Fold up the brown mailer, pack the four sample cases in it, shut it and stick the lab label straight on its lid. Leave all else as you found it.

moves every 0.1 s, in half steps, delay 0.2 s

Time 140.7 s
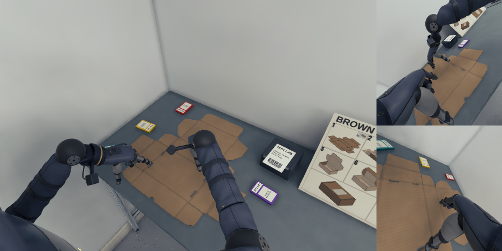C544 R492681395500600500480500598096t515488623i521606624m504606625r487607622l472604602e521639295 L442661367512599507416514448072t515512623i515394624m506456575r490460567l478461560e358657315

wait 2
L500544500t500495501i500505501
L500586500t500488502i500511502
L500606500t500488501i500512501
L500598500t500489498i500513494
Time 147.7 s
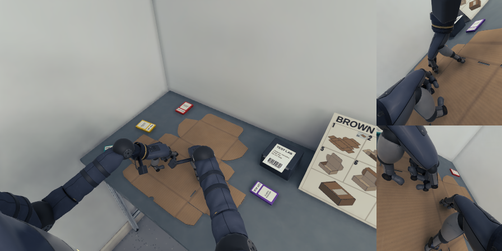C544 R491698397500600504479497598096t515487623i521606624m504608625r487607622l472604602e515643295 L463694396512599507416514448014t517473606i517433608m506456574r490460566l478461559e378658328

Rt503507502
Rm500489501
Rm500488501
Rm500488502 L501504504
Rt502508502 L500506506
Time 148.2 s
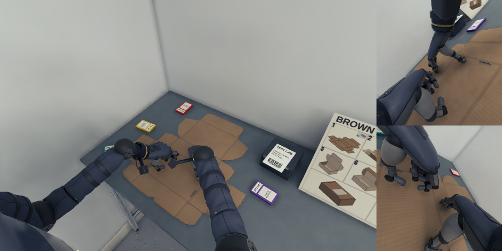C544 R491698397500600503479497598096t515487623i521606624m504608625r487607622l472604602e515643295 L463694396512599508416514448014t517473606i517433608m506456574r490460566l478461559e378658328

Rt502508503
Rm500487503
Rt502508503
hold
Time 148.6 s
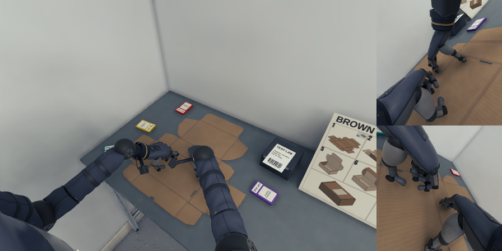C544 R491698397500600503479497598096t515487623i521606624m504608625r487607622l472604602e515643295 L463694396512599508416514448014t517473606i517433608m506456574r490460566l478461559e379658328

Rt502509502m501486502 L492492490500502500500t499508502i499493500
L469470461500504500500t497514506i497484507
Rt502508503 L445456442500506500500t498516513i498479518
R503524490 L430452444500508500500t500517515i499487515
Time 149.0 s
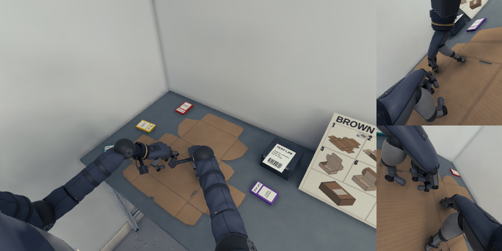C544 R491698397500600503479497598096t516488622i521606624m504607625r487607622l472604602e515643295 L462692394512599508415515449020t517477608i517428608m506456574r490460566l478461559e375658326

L422452459498508501500t500511511
L414452475498508501500t501504504i500499501
Rm500486503 L406460487498508501500t501500501e410468488
Rt502508502 L398480496498508499500t499501500e407460484
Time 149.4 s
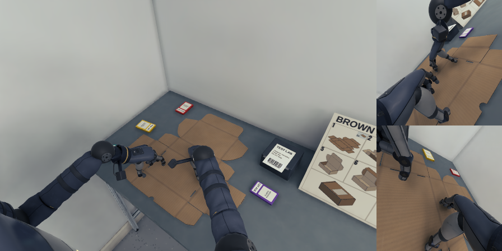C544 R491698397500600503479497598096t515488623i521606624m504607625r487607622l472604602e515642295 L447682383513599507413515453048t516497624i515412625m506456574r490460566l478461559e357655321

L393502505498510499500t499502500e408454480
L396522518500510500500t499501500
L407542531499508502500
L425562542498508501500
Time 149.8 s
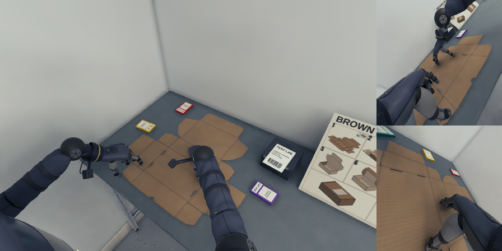C544 R491698396500600503479497598096t515488623i521606624m504607625r487607622l472604602e515643295 L425678382514599506410515459049t515497624i515410625m506456574r490460566l478461559e338646317

L446560539
Rm501486502 L473534524500502500500
L494512509
hold
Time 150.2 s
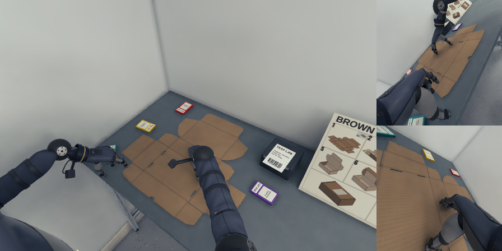C544 R491698397500600504479496598096t515488623i521606624m504606626r487607622l472604602e515643295 L410689389514599505408514463049t515497624i515410625m506456574r490460566l478461559e333642318

hold
hold
L503500503
hold
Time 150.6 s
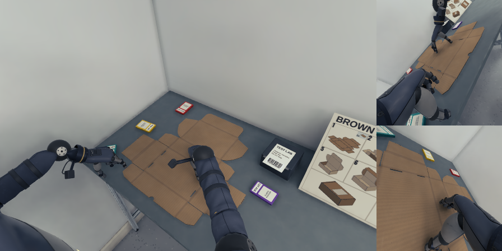C544 R491698397500600504479497598096t515488623i521606624m504606626r487607622l472604602e515643295 L410690389513599505408514463049t515497624i515410625m506456574r490460566l478461559e333642318

L504500501
Rm500487501
hold
hold
L532508482500496500500t500497497i500506492
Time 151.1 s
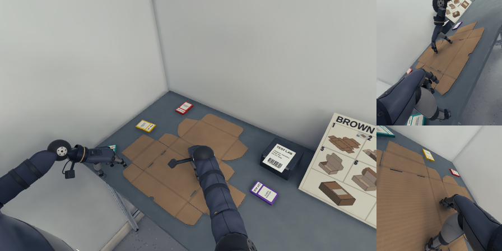C544 R491698397500600503479497598096t515488623i521606624m504606625r487607622l472604602e515643295 L410689389513599505408515463049t515497624i515410625m506456574r490460566l478461559e333642318

Rt502509502 L562514461500490500500t501490490i501512482e535534470
Rm501487502 L575518450500488500500t501488483i502511484e548544459
L575516450499488502500t501490486i502509491e553542456
L575516450499488502500t500491492i501510499e557540455
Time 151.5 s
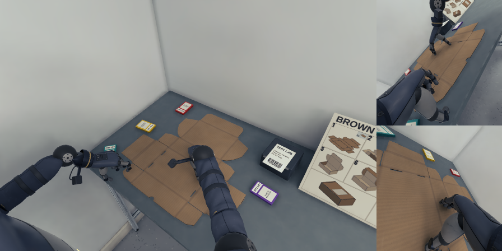C544 R491698397500600503479497598096t515488623i521606624m504606625r487607622l472604602e515642295 L420692382513599506410515458033t516487615i516422609m506456574r490460566l478461559e339648313

L573518451500488500500t500491497i500505500e560538452
Rt501507502m500488503 L568524454500490500500t500496499i500505500e561534450
Rt501506501 L562530461500492500500
Rt501504501 L541538478500494500500t501500500
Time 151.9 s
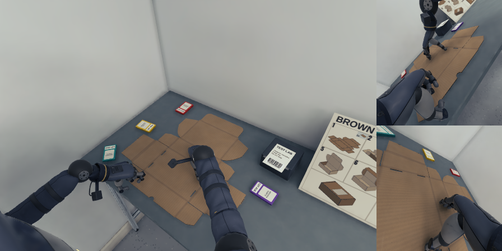C544 R491698397500600503479497598096t515488623i521606624m504606625r487607622l472604602e515642295 L435695371512599507414514451019t517477606i517430608m506456574r490460566l478461559e352656303

Rt501504500 L519544497t500499500
L510532511t500497500i500501500
L509512515t500499499i501502499
Rt501504501 L506506510t500495499i501507497m500500498r500499498l501499499
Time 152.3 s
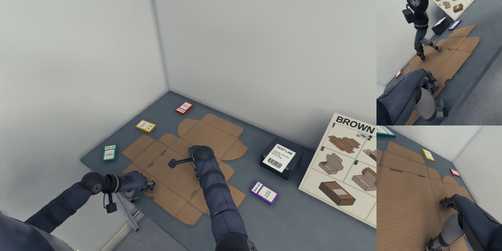C544 R491698396500600503479497598096t515489622i521606624m504606626r487607622l472604602e515642295 L441702369512599508415514449016t517476606i517432608m506456574r490460566l478461559e358658299

Rm501488502 Lt501490497i502511495m500500497r500500497l501499497
Lt501489497i501510496m500500497r500500497
Lt500501502i499494503m500500502r500500502l500500501
Rm501489502 Lt500506503m500500502r500500502l500501502
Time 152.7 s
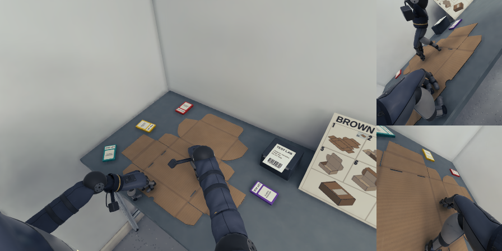C544 R491698397500600503479497598096t515488622i521606624m504605626r487607622l472604602e515643295 L442703370512599508415514449004t517468603i519443603m506456572r490460563l479460557e359659300

Lt500508504r500500502l500500502
Rm501490502 Lt500506503m500500501r500500501l500500501
Lt500506502
Lt500505502
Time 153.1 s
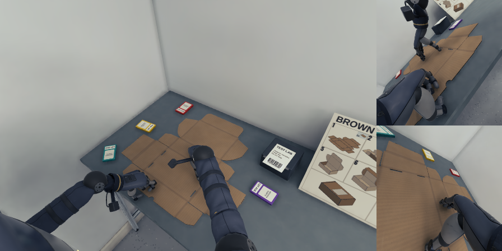C544 R491698397500600503480497598096t515488622i521606624m504606626r487607622l472604602e515642295 L442702370512599508415514449012t517472606i517433608m507456574r490460566l479461559e359659300

Lt500505502
hold
R502526492m500490501
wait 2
Rm500491502
hold
Rm501491502
hold
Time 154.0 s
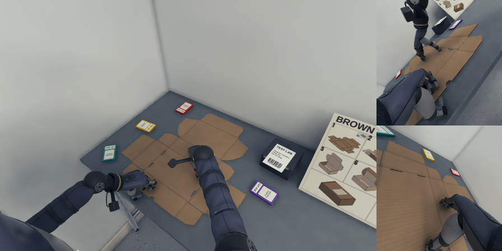C544 R491698397500600503479497598096t515489622i521606624m504606625r487607622l472604602e515642295 L442702370512599508415514449014t517474606i517433608m507456574r490460566l478461559e359659300

hold
R504526493 L501508504
L503510505t500503501
L509510513
L515510521t500501501
L511508520t500499500
L505504512
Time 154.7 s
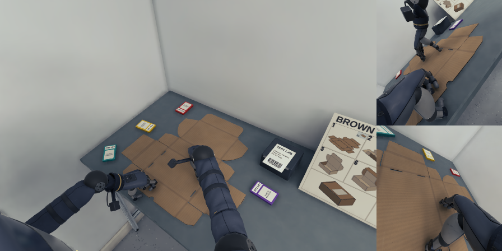C544 R491698396500600503480497598096t515489622i521606624m504606625r487607622l472604602e515642295 L443702371512599508416514448016t517476606i517433608m507456574r490460566l478461559e361659302

Rt502503501m501491503 L506500510t499498499
L506490510t499497499
L508480510t498497499
R504526493m501492502 L509470513
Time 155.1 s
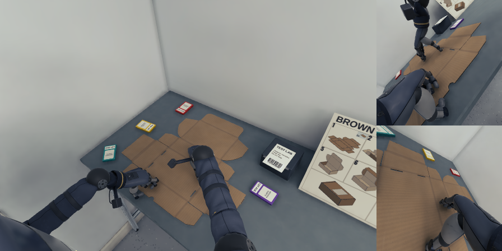C544 R491698396500600503480497598096t515489622i521606624m504606625r487607622l472604602e515643295 L444702372511599507415513448017t519477607i517433608m507456574r490460566l478461559e361659303

L512464516
L516460519t498496498
Rm502493501 L515460521
R502526492 L516462525t501499500
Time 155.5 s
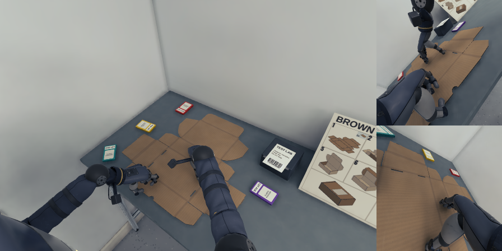C544 R491698397500600503480497598096t515489623i521606624m504605626r487607622l472604602e515643295 L446695374512599508415514449014t517474606i517433608m507456574r490460566l478461559e362660306

L522464533
L526472534
L521484524
Rm501494502
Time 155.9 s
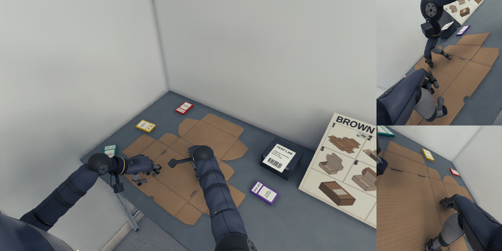C544 R491698397500600503480497598096t516489623i521606624m504606625r487607622l472604602e515642295 L450687379512599508415514449013t517473606i517433608m507456574r490460566l478461559e367660313

hold
L499502504
hold
hold
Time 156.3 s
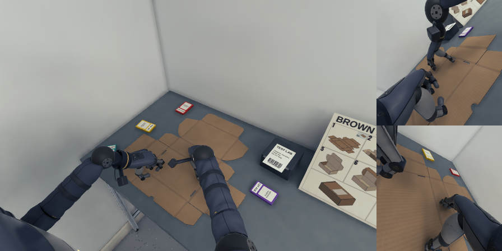C544 R491698397500600503480497598096t515489623i521606624m504606625r487607622l472604602e515642295 L451686381512599508415514449013t518473606i517433608m507456574r490460566l478461559e368660314

hold
Rm501495501
hold
hold
R504526493m501495502 L501502502
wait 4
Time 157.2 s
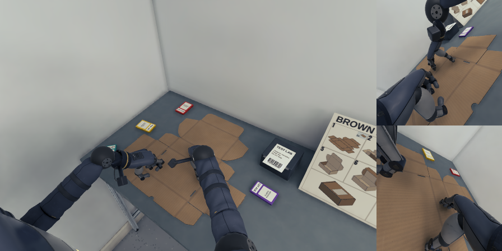C544 R491698396500600503480497598096t516490623i521606624m504606625r487607622l472604602e515642295 L451686381512599508415514449013t518473606i517433608m507456574r490460566l478461559e368660314

hold
hold
Rt500502500
Rm500495502
hold
hold
Rt500503501
hold
Rm501496502
hold
hold
Rt500503500m501496501
hold
hold
Rt500503501m500496501
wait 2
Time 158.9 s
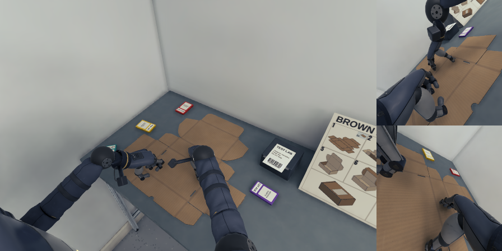C544 R491698397500600503480497598096t515489622i521606624m504606625r487607622l472604602e515642295 L451686381512599508415514449013t518473606i517433608m507456574r490460566l478461559e368660314

hold
hold
Rm501497502
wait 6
R502526494
hold
hold
hold
Rm501497501
hold
hold
hold
Rm501498502
hold
hold
Rt501502500
Rm501498501
Rt501503500
Rt501502500
hold
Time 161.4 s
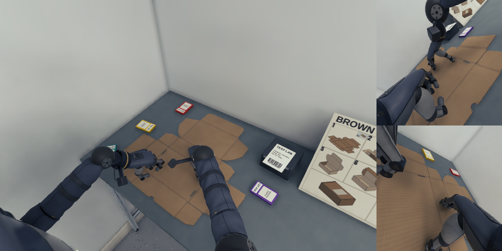C544 R491698396500600503480497598096t515490622i521606624m504607625r487607622l472604602e515642295 L451686381512599508415514449013t518473606i517433608m507456574r490460566l478461559e368660314

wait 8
R503526495
hold
L495510495e498502485
L476528473e478500459
L460546454
L454552448
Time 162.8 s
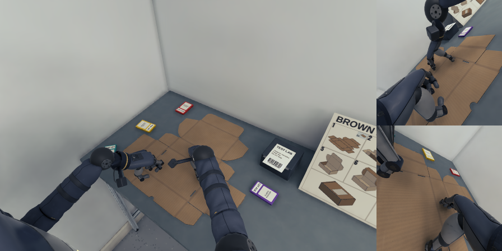C544 R491698396500600503480497598096t516489622i521606624m504606625r487607622l472604602e515642295 L449688378512599508415514449013t518473606i517433608m507456574r490460566l478461559e366660311

L461556459
L480560480
L498552499
L508530510
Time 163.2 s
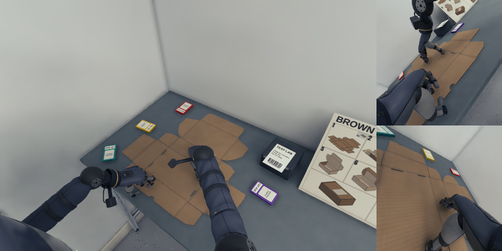C544 R491698396500600503480497598096t515490622i521606624m504607625r487607622l472604602e515642295 L441699369512599508415514449013t518473606i517433608m507456574r490460566l478461559e358658300

L511510513
L509506513
Rm500496502 L509506515
L509506513
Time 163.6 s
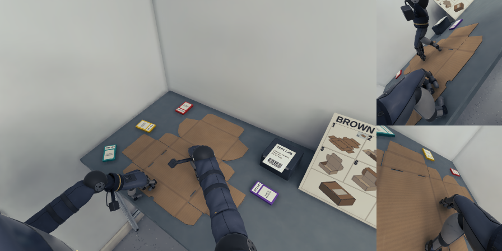C544 R491698396500600503480497598096t516490622i521606624m504607625r487607622l472604602e515642295 L443702371512599508415514449013t518473605i517433608m507456574r490460566l478461559e359659301

L509506513t499501502
Rm501496501
Rm501496501
hold
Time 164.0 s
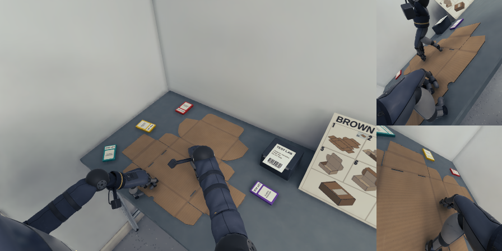C544 R491698396500600503480497598096t515490622i521606624m504607625r487607622l472604602e515642295 L444702372512599508415514449014t518474606i517433608m507456574r490460566l478461559e360659303

hold
Lt498499501
Rm501495501
hold
Lt498498500
hold
hold
Rm501494502
Lt498497500
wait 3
Lt498496500
Rm501493502
R501526496
R503526495
hold
L502510509t498495500
L502514509
L505516512
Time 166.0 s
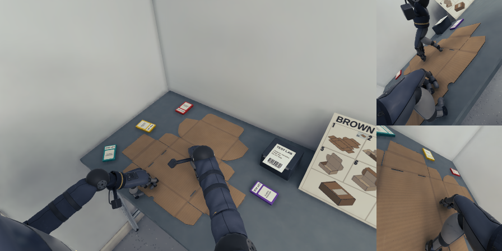C544 R491698396500600503480497598096t515490622i521606624m504607625r487607622l472604602e515642295 L444702372512599508416514448014t517474607i517433608m507456574r490460566l478461559e360659303

Rm502492503 L509516515t498495500
R503526497
Rm502492502
L507514512
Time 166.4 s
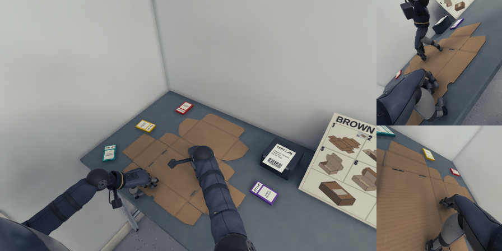C544 R491698396500600503480497598096t515491622i521606624m504607626r487607622l472604602e515642295 L444702372512599508416514448014t517474606i517433608m507456574r490460566l478461559e361659303

Rt502501500m502492501 Lt498494500
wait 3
Rm502491502
Lt498493500
Rt503501501
Rm502491501
hold
Rm502491501 Lt498492500
hold
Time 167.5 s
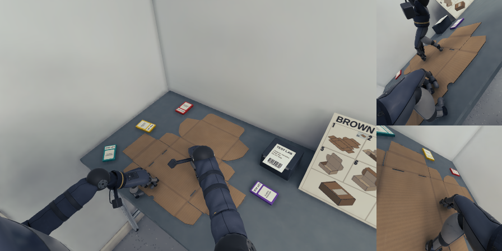C544 R491698396500600503480497598096t515491622i521606624m504606625r487607622l472604602e515642295 L444702372512599508416514448014t517474606i517433608m507456574r490460566l478461559e361659303

hold
Lt499492499
Rm501493502
L507512512
L507506514t499492499
Rt503501500 L507502514
L507498514
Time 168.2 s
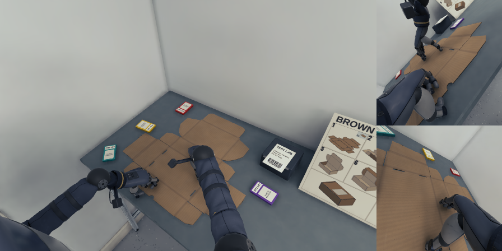C544 R491698396500600503480497598096t515491623i521606624m504605625r487607622l472604602e515642295 L444702373511599508416514448014t517473606i517433608m507456574r490460566l478461559e361659304

R502526494m501495502 L505496512
Lt500492498
hold
R500526494m502496501
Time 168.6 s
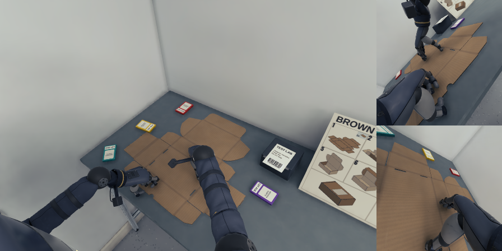C544 R491698396500600503480497598096t516491622i521606624m504605625r487607622l472604602e515642295 L444702374512599507415514448013t516473607i517433608m507456574r490460566l478461559e361659304

hold
Lt501493497
Rm502497501
hold
L507498506
Rm502498502
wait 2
Rt503501500m502499501 Lt501494497
hold
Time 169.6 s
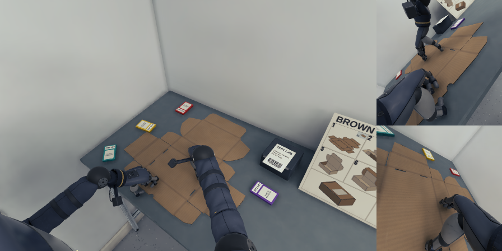C544 R491698396500600503480497598096t516491622i521606624m504605626r487607622l472604602e515642295 L444702374512599508415514449013t517473607i517433608m507456574r490460566l478461559e361659304

R502526494
hold
Rm502499501
Rm502500501 Lt500494497
hold
L507498506
L507496506
Rm502500501 L509492506
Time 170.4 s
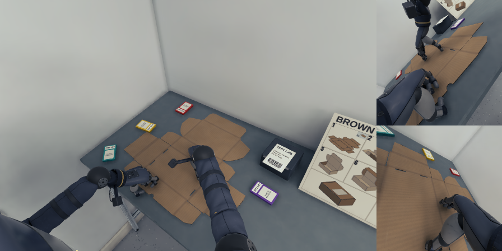C544 R491698396500600503480497598096t516491622i521606624m504605625r487607622l472604602e515642295 L444702374512599508415514449013t517473606i517433608m507456574r490460566l478461559e361659304

Rm502501501 L509490506
L506492508
L506494508
hold
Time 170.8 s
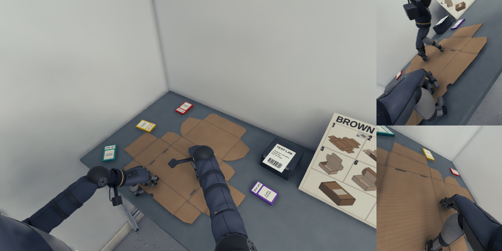C544 R491698396500600503480497598096t516491622i521606624m504606625r487607622l472604602e515642295 L444701374512599508415514449013t517473606i517433608m507456574r490460566l478461559e361659304

Lt500495498
Rm502501501
hold
R499526496m501502501
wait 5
Rm502503500
hold
hold
hold
Lt500496498
hold
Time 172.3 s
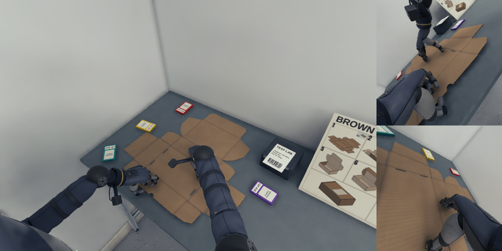C544 R491698396500600503480498598096t516492622i521606624m504606625r487607622l472604602e515642295 L444700374512599508415514449013t517473606i517433608m507456574r490460566l478461559e361659304

Rm501503500
hold
L508492510
L509482513
L512470516
Rm502503501 L516466517t500497499
L516466519t500502501e520504518
L518462525t500504502e525504523
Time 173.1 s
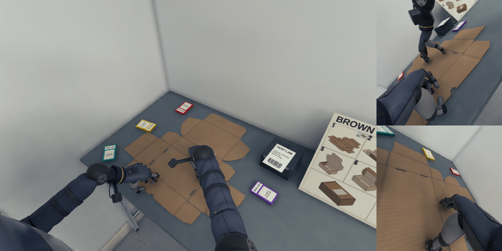C544 R491698396500600502480498598096t516492622i521606624m504606625r487607622l472604602e515642295 L446696375512599508415515449010t517470605i517433608m507456574r490460566l478461559e362660307

L524462533
Rm501504500 L530466541
L525478531
hold
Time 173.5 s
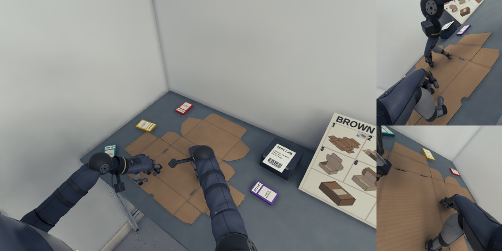C544 R491698396500600503480497598096t517492622i521606624m504606625r487607622l472604602e515642295 L450688380512599508415514449013t517473606i517433608m507456574r490460566l478461559e369660314

hold
L499502504
hold
Rt502500500
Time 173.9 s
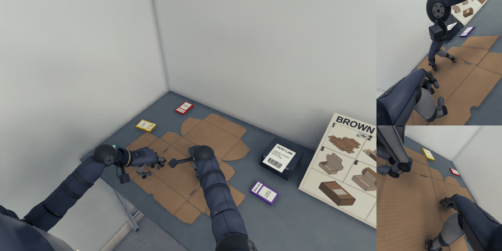C544 R491698396500600502480498598096t517492622i521606624m504606625r487607622l472604602e515642295 L452686383512599508415514449013t517473607i517433608m507456574r490460566l478461559e370660316

hold
hold
L501504504
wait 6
L505516474
L509528442
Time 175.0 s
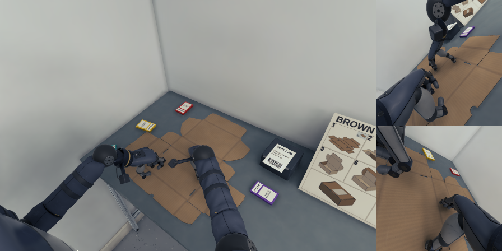C544 R491698396500600503480498598096t516492622i521606624m504606625r487607622l472604602e515642295 L452686383512599508415514449013t517473607i517433608m507456574r490460566l478461559e370660316

Rm501505501 L509534428
L508534430
L510536432e479498453
L510540440498502499500e474496466
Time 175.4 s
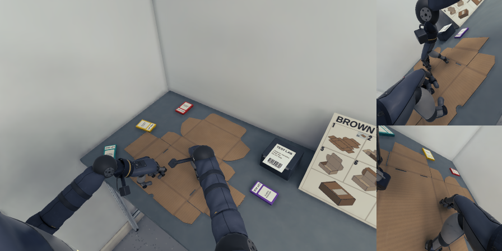C544 R491698396500600503480497598096t516492622i521606624m504606625r487607622l472604602e515642295 L454691371512599508415514449013t517473607i517433608m507456574r490460566l478461559e368661303

Rt501500501 L503550464498506499500e477496484
Rm501505500 L503554488500508500500e485496500
Rm501504499 L506540508500506500500
Rt502500500 L512518518
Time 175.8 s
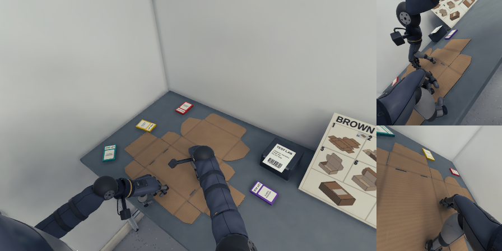C544 R491698396500600503480497598096t516492622i521606624m504608626r487607622l472604602e515642295 L455700359512599507414514451013t517473607i517433608m507456574r490460566l478461559e364660299

L515510521
Rm501501500 L517508521
L514506516
Rm501500501 L511506513501500498500t499500501
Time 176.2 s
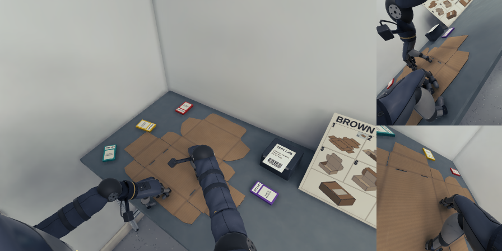C544 R491698396500600502480498598096t515492623i521606624m504609625r487607622l472604602e515642295 L457702362513599507413515452013t518473605i517433608m507456574r490460566l478461559e366661303

Rt503500500m501499501 L507500512506500485500
Rm501498501 L506496510514500473500
Rm501497501 L504494507517500467500t498497500
Rm501496501 L504492507519500468500t497496499
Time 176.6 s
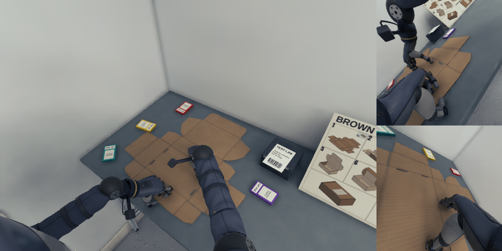C544 R491698396500600502480498598096t515491622i521606624m504610625r487607622l472604602e515642295 L458701363519598510414521453016t519475607i517433608m507456574r490460566l478461559e363660301

Rm501495501 L504490509519500468500
Rm501494501 L504490509516500471500t497494497
Rm501493502 L507490512509500482500t497493497
L510486515t497493497
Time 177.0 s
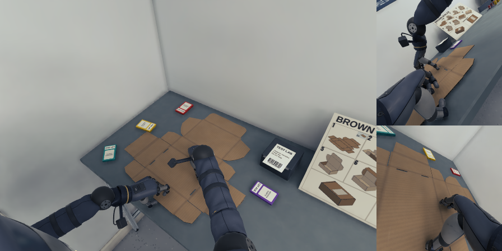C544 R491698396500600502480498598096t515491622i521606624m504610624r487607622l472604602e515642296 L458699363539589522421545457017t518477609i517433608m507456574r490460566l478461559e354657300

Rm501492502 L514474518t498492497
Rt503501500m501492502 L514468516t501499499
Rm501492502 L513464520t502502501
L516462525t501503501
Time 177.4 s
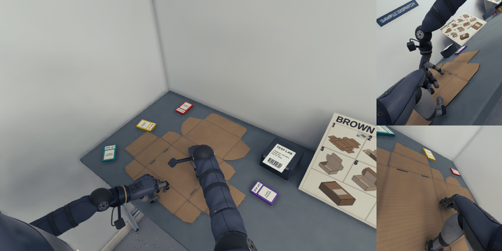C544 R491698397500600502479498598096t516490622i521606624m505609624r487607622l472604602e515642295 L460694365544587524424550459010t516470605i517433608m507456574r490460566l478461559e355657302

Rm500491503 L525464531
Rm500490503 L528470534
L521482524
Rm500489502
